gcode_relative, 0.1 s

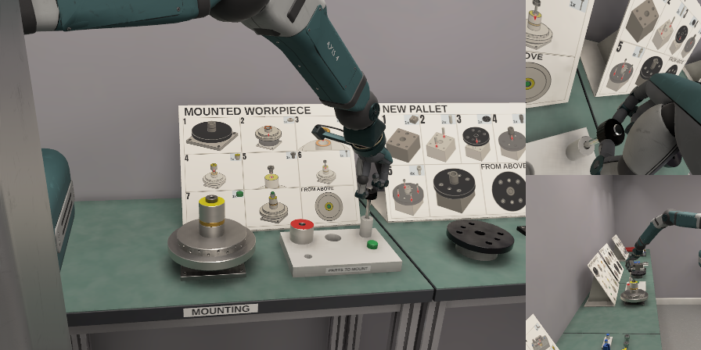R 454 -638 115, 0 0 -100, 51 -86 0, 14, tips 17 26 107, 18 66 108, 6 43 69. Camera -328 -173 483, 90 -26 -35, -27 -96 3

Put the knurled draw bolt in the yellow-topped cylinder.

G91 G1 X0.1 Y-0.1 Z3.6 A0.0 B0.0 C0.0 S0.0
M100 (middle) 0.0 0.0 -1.1
